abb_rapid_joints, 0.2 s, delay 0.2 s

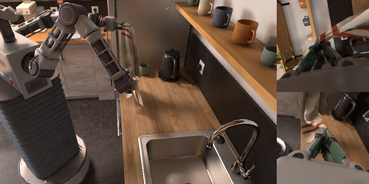R joints 153 21 107 109 75 82 -142, 368 -648 223, 74 33 -58, 43 -90 3, 2. L joints 108 -12 -87 69 46 -19 -23, 550 -448 475, 41 -91 -7, -13 2 -99, 2. Torso joints 387. Camera -359 -1255 898, 62 49 -61, 63 -78 1
T_ROB_R: MoveAbsJ [152.6,21.2,107.4,109.4,75.5,82.2,-142.2], vmax, fine, tool0;
T_ROB_R: g_MoveTo 1.8;
T_ROB_L: MoveAbsJ [108.1,-11.7,-87.3,68.7,46.0,-18.5,-23.1], vmax, fine, tool0;
T_ROB_L: g_MoveTo 1.5;
Set_torso [387.0];

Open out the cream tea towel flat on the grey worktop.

T_ROB_R: MoveAbsJ [152.6,21.4,111.5,115.7,81.4,77.4,-145.5], vmax, fine, tool0;
T_ROB_R: g_MoveTo 0.0;
T_ROB_L: MoveAbsJ [115.7,-15.2,-88.6,62.6,56.4,-19.0,-29.1], vmax, fine, tool0;
T_ROB_L: g_MoveTo 0.0;
Set_torso [385.8];
